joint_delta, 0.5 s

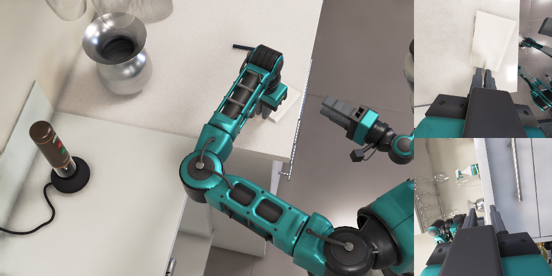R joints 34 41 -89 122 121 62 8, 420 -46 914, 93 38 0, 0 0 -100, 32. L joints 85 29 -87 90 86 -91 -6, 484 105 941, 0 0 -100, -93 -38 0, 9. Torso joints 200. Camera -94 521 2168, 42 -19 -89, -51 -86 -6

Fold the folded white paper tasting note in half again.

R499499499498498500502500 L496505499500497503495509
